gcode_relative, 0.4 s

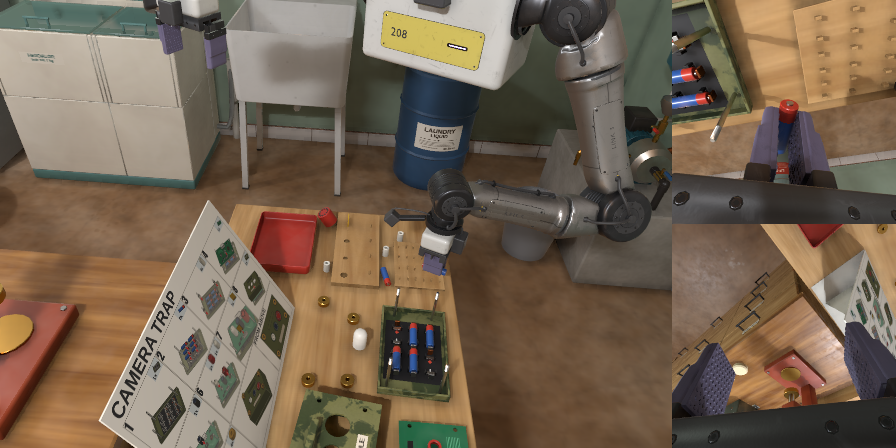R 409 -300 472, 0 0 -100, 0 100 0, 94. L 260 155 101, 0 0 -100, -100 -10 0, 13. Base. Camera 1013 372 803, -67 -40 -63, -55 84 4

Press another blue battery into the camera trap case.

T2 G91 G1 X74.2 Y-3.3 Z13.3 A-0.1 B-0.1 C-38.5 S9.0
